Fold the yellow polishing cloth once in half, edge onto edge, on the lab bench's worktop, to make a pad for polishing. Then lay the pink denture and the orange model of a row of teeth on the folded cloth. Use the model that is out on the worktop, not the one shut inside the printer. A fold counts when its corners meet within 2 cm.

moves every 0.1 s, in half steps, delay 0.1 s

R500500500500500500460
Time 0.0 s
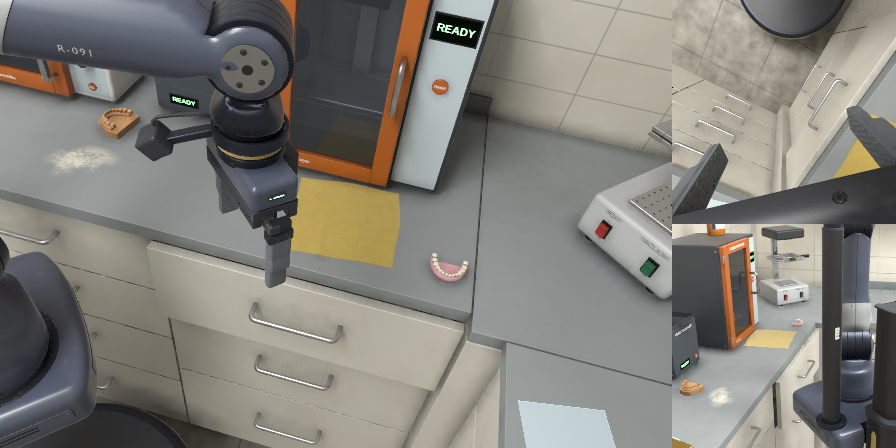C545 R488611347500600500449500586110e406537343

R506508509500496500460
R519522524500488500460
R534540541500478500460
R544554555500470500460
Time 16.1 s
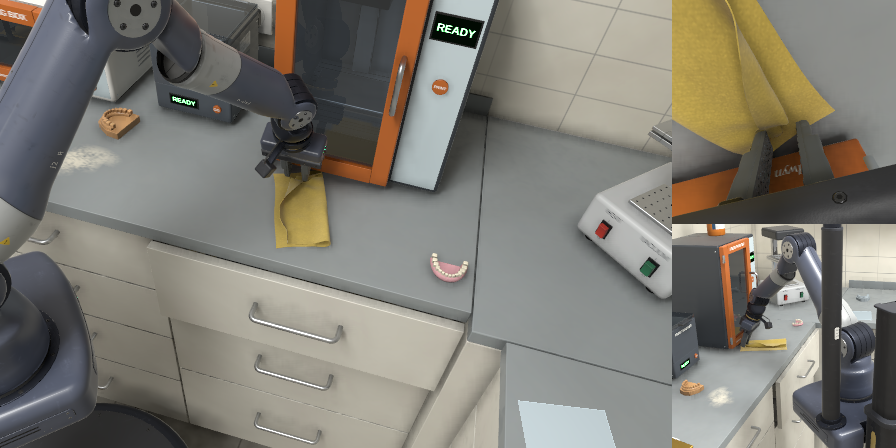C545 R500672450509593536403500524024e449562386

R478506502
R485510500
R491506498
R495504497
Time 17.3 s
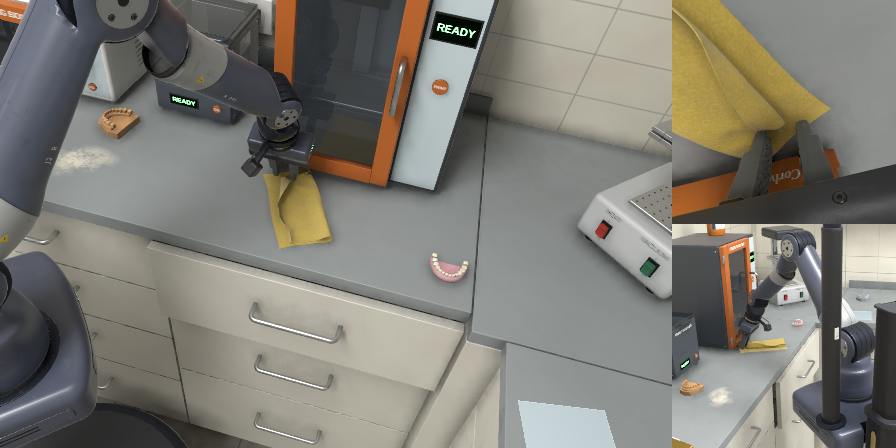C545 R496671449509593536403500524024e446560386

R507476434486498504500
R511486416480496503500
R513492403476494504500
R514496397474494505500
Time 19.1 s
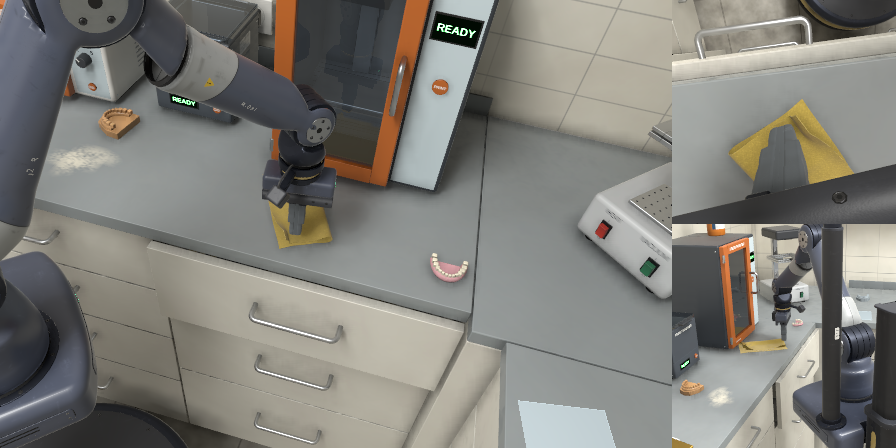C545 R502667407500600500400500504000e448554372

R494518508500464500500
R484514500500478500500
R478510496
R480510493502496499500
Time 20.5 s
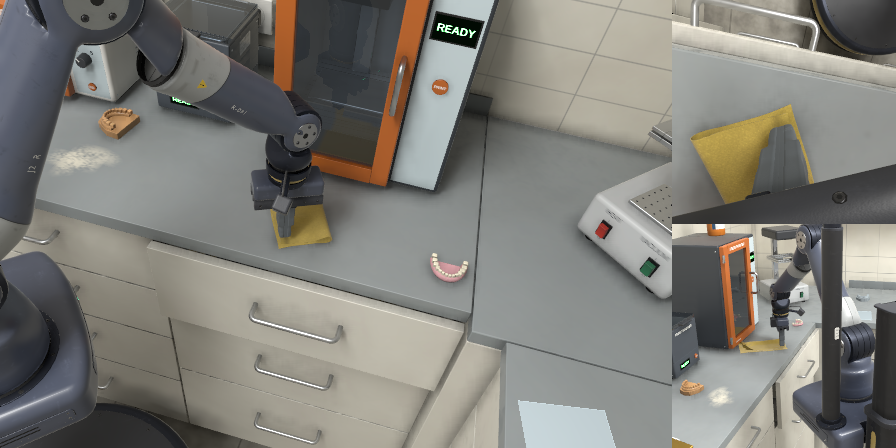C545 R497669409500600501403500477000e446553373

R501476603531498508500
R500484610536500509500
R500490610536500509500
R501488603533500508500
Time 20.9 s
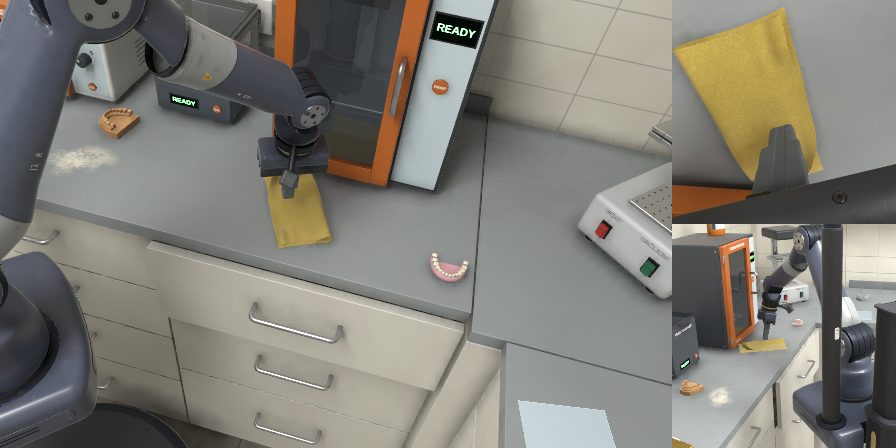C545 R497663429494597522403500476000e447555376

R499490581528500505500
R499492556520500505500
R501494527511500503500
R500498508
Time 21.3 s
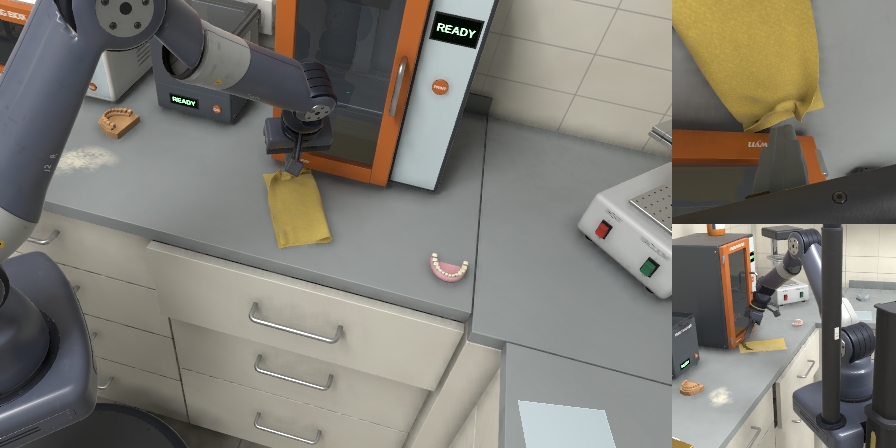C545 R498661447490591541403500476000e450559381

hold
hold
R502502491495518503512
R503506487489536507500
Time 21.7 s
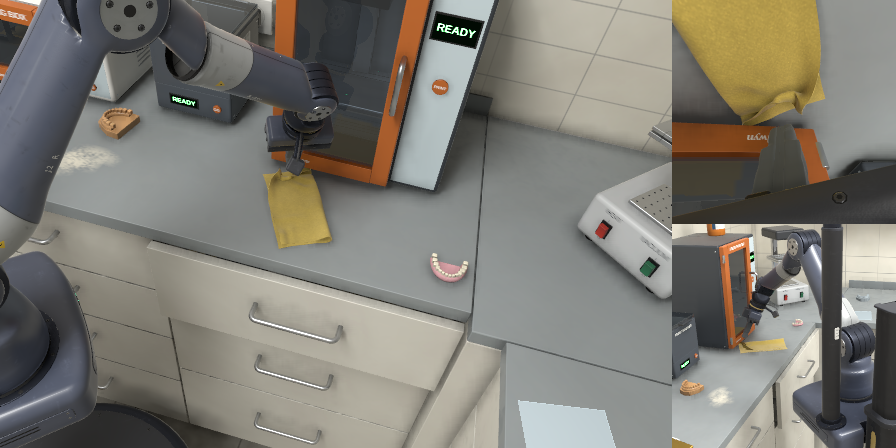C545 R498661448489590542403500476000e450560381

R504506484488546509500
R504508482486548510500
R503508481484550510500
R504510482486550510500
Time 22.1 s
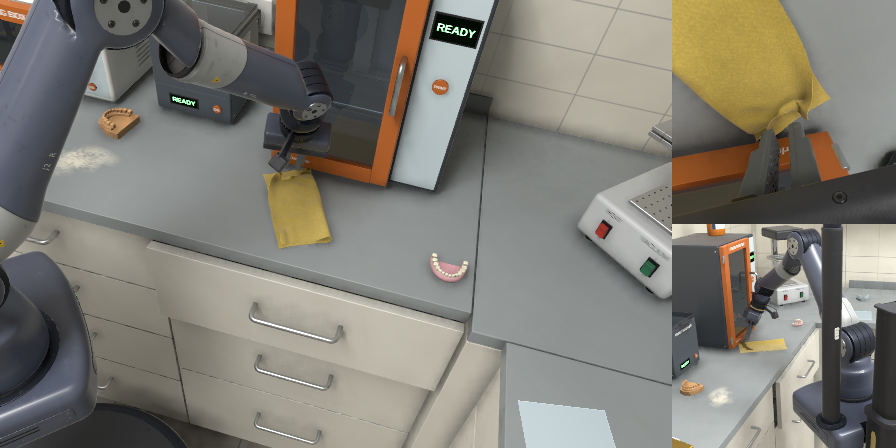C545 R499663445496593537401492508012e449559381

R506512482487548512500
R504514482488544509500
R503524487489532507500
R500532492493520506500
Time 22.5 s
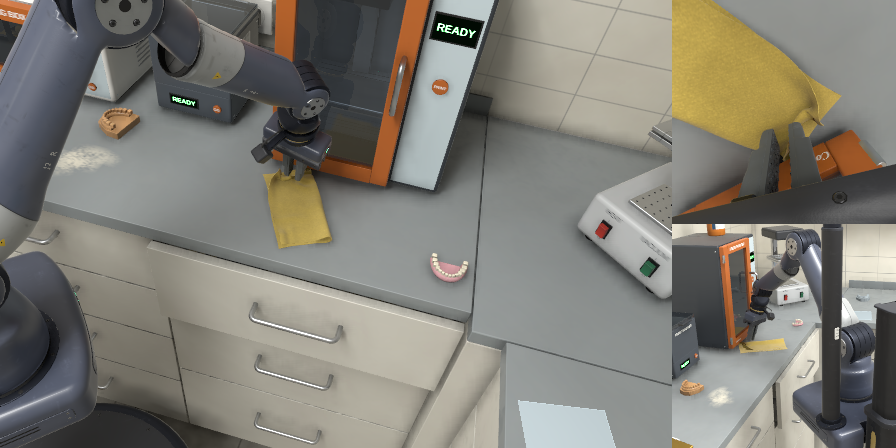C545 R500666442500596528411487543012e449559382

R498532494497510503500
R497524497
R494512500499502498500
R493502504499502498510
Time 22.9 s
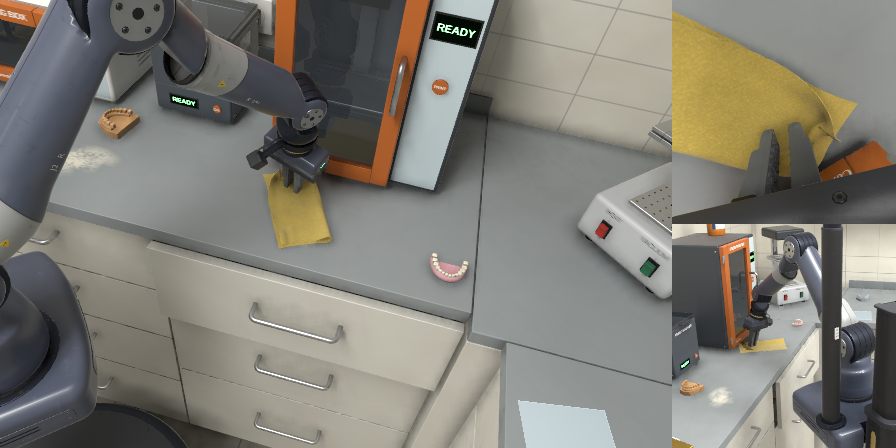C545 R500673441500597524416487552012e451562385

R489500505499500496500
R489500505497500495515
R489500505497500495500
R489502505497502495513
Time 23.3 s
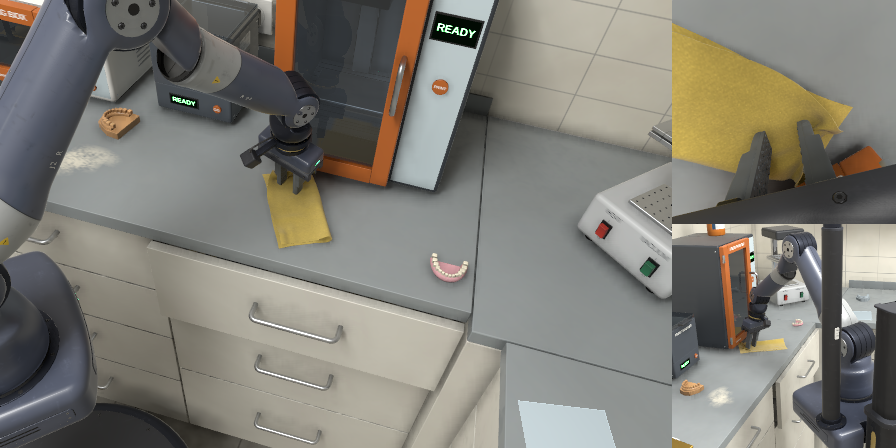C545 R498673442503597523416490553031e449561386

R489502505497502495500
R489502505496502493512
R489502505496500493500
R492502502497500495508
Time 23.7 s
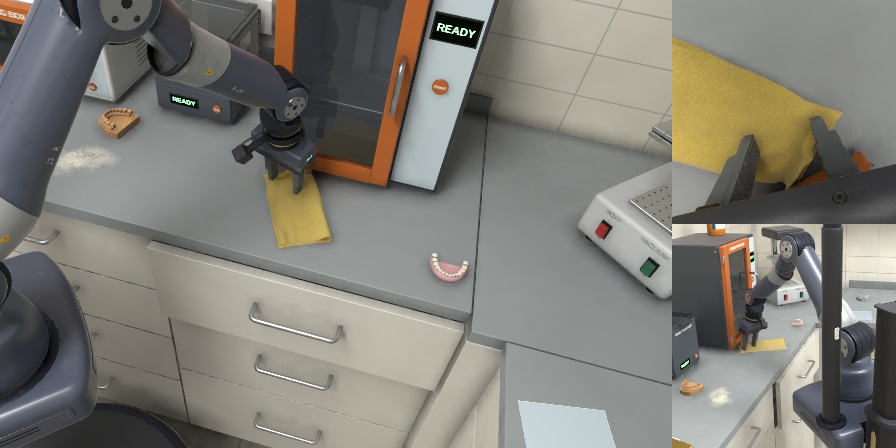C545 R496673444508598520416495554053e446561387

R496502501497502495500
R498500501497502495500
R497482497
R496462493
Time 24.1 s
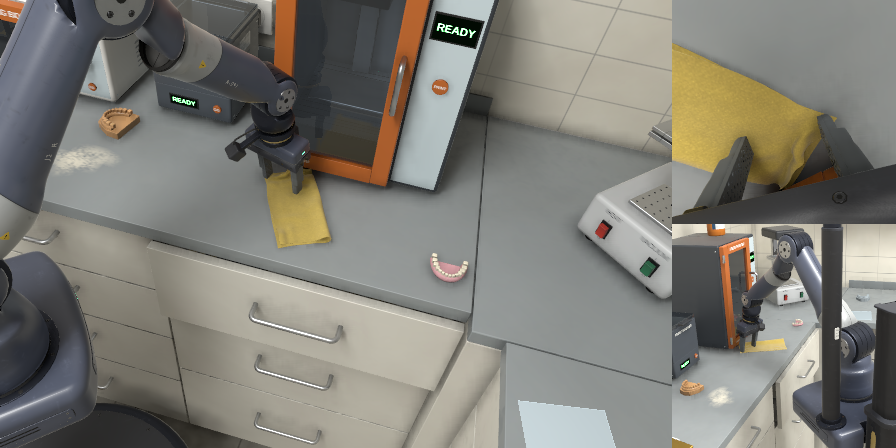C545 R495673445512598517417501555060e444561388

R495454491
R496462493
R499476496
hold
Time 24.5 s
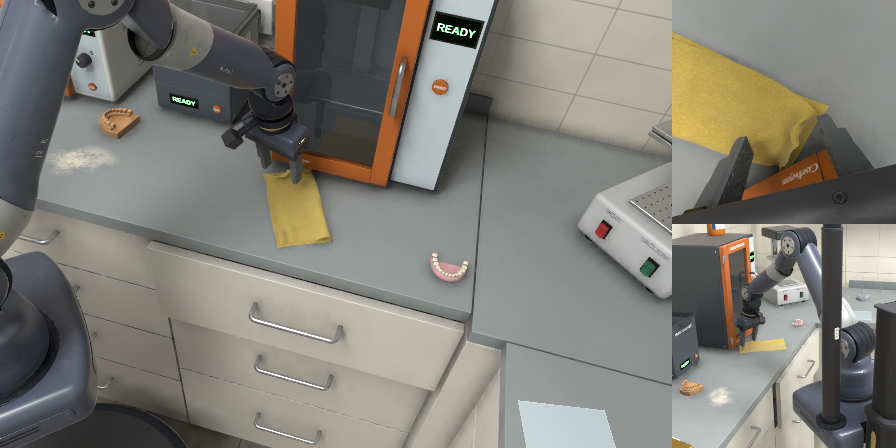C545 R494665443512598517417501555061e441557385

R499498498
hold
R499498498502498499460
R507502502507486502460
R515508508512474505460
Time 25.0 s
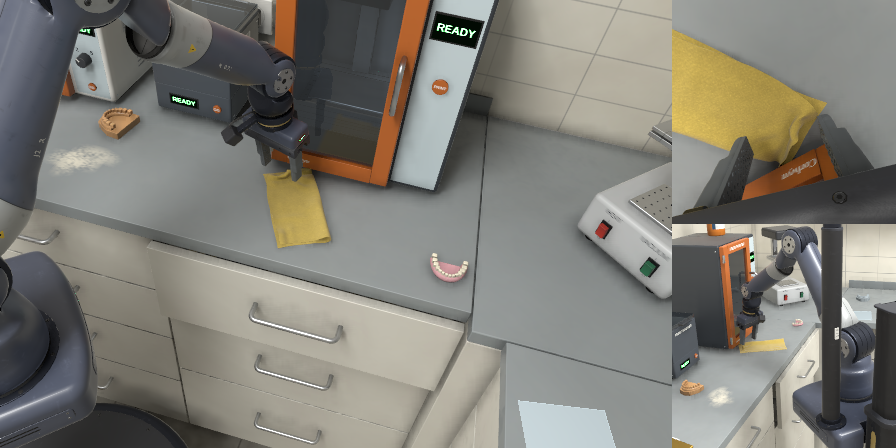C545 R494664443512598517416501555059e441556384

R517512510514468507462
R517512510514468505500
R515518510513472503500
R511526511509480504500
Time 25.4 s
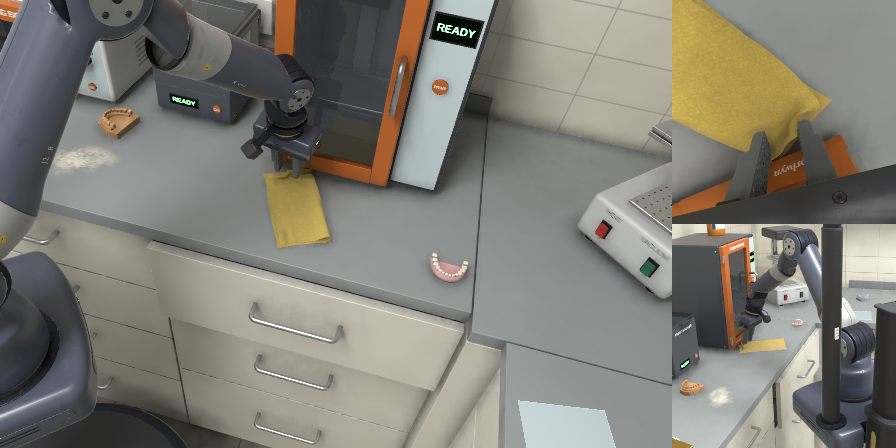C545 R497667446504596528407493535023e447559384

R506526509505488503500
R501524504502496499500
R497512503501502496500
R490504503498504492510
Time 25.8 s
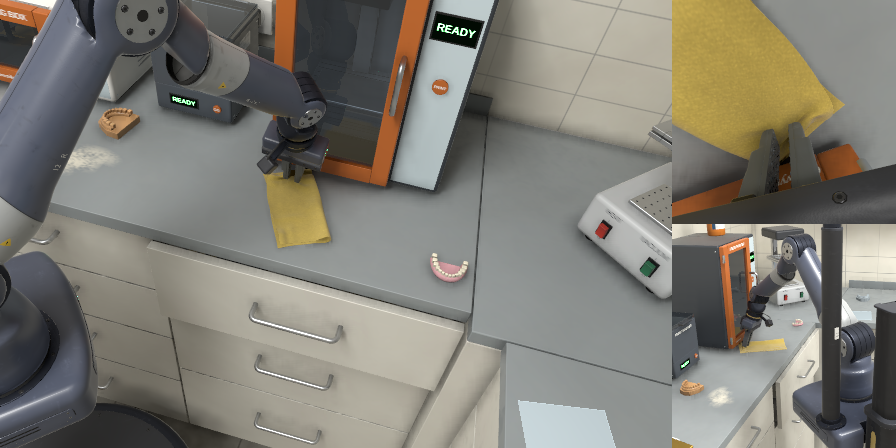C545 R499672448499595532404491525012e451563386

R488502501497502490500
R486502502498502492517
R488502501498502494500
R488502501499502496512
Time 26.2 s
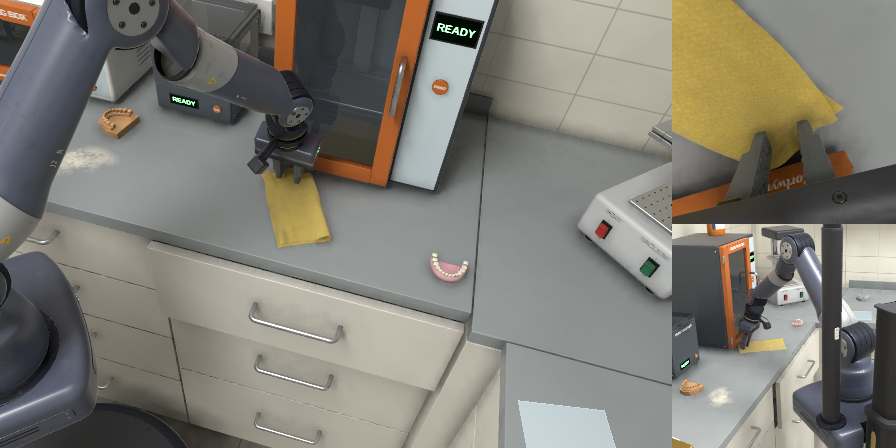C545 R497673449505595531404497527031e448562387

R488502501
R492502500499500498508
R494502500499502498500
R496500499499502496500
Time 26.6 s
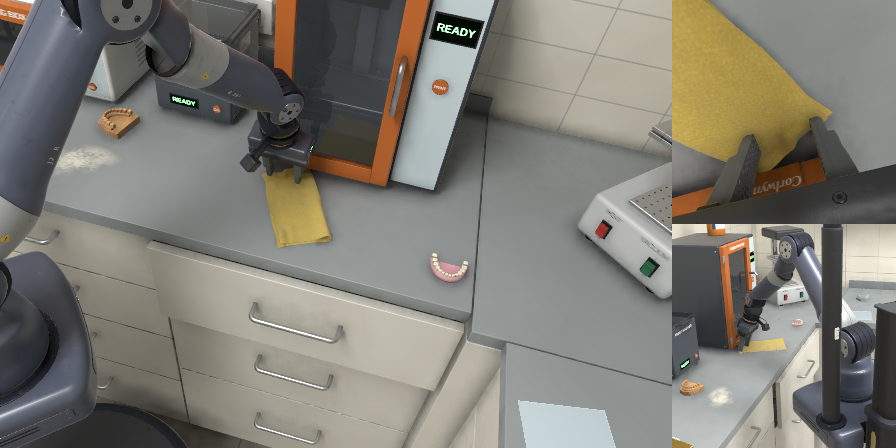C545 R495673450508595530404499528050e446561388

R497488497
R498476494
R506464490
R508458485
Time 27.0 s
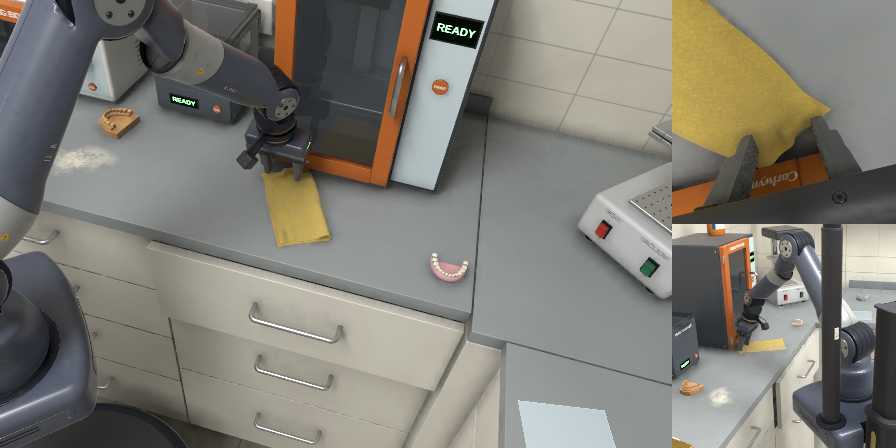C545 R495671449510595530404501528050e445560387

R510464485
R507474488
R504486493
hold
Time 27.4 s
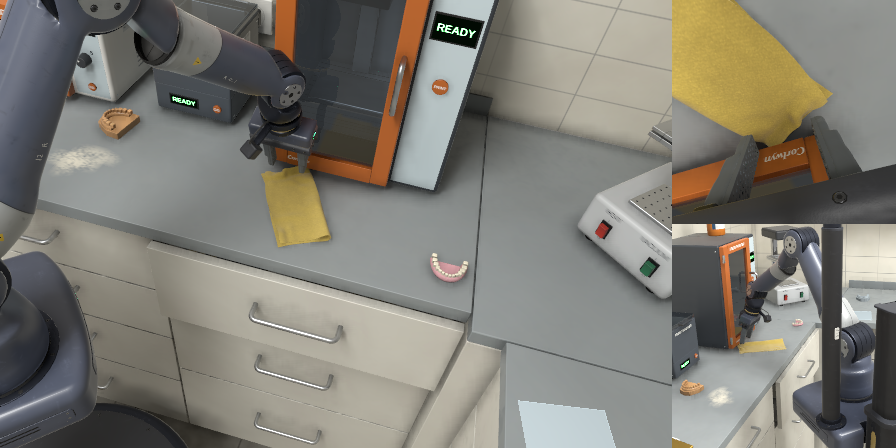C545 R497664447510595530404501528050e443556383

R499498498
hold
R501498496500500500540
R516498483498500501540
R537496469498500501540
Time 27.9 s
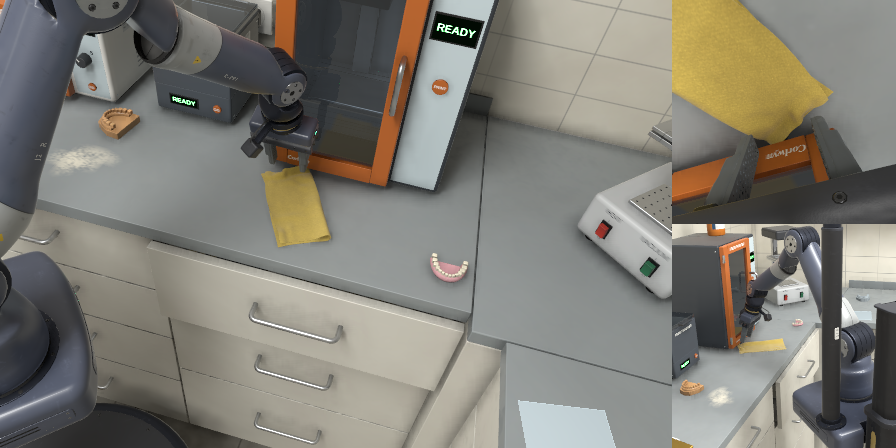C545 R497663446510595529404501528052e443556383

R559494451
R573494439499502502500
R581494433
R583494432498502501500
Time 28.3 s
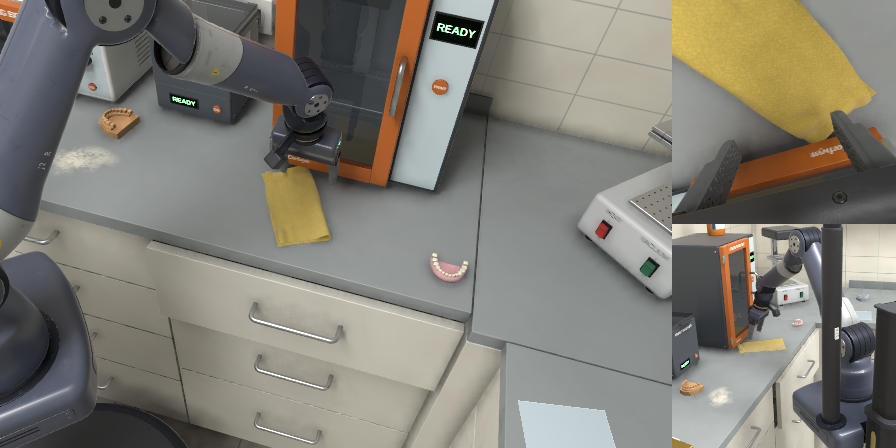C545 R509662437509596528404500529088e449558379

R585494430
R583494432498502501500
R585492432
R583494432498502501500
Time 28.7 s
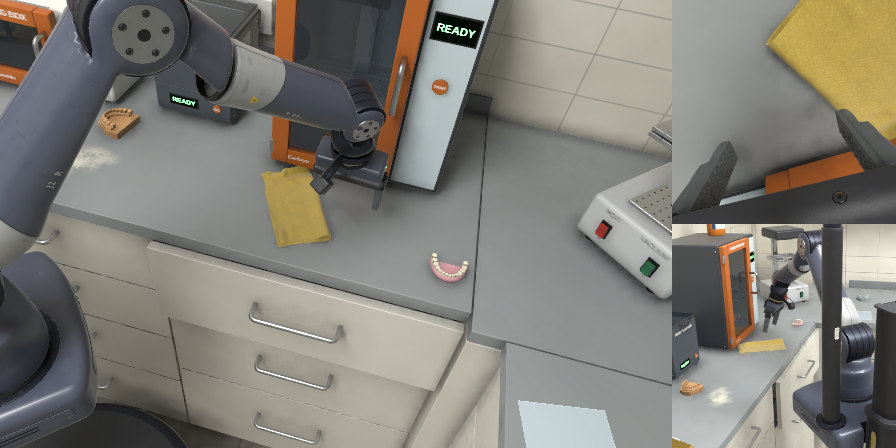C545 R527661422508596527405500530092e458562373

R579494433
R581494433496502499500
R583494432
R581494433498502501500
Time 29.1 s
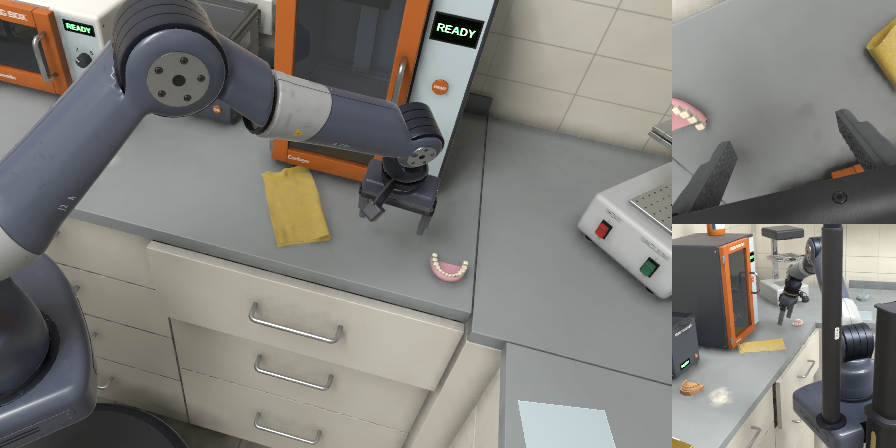C545 R545660408508596525405500531092e468569367

R578494436498502501500
R571494441
R551496457
R532496471
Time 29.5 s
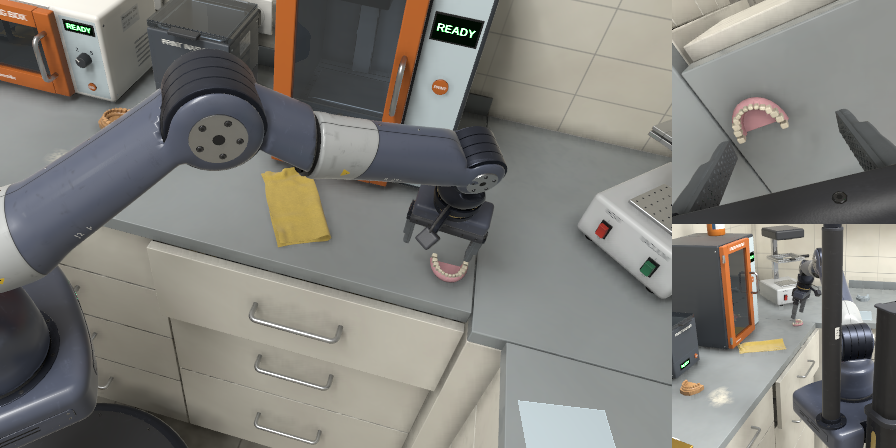C545 R563659394508597523405500532092e479580362

R515498486
hold
R498498501
hold
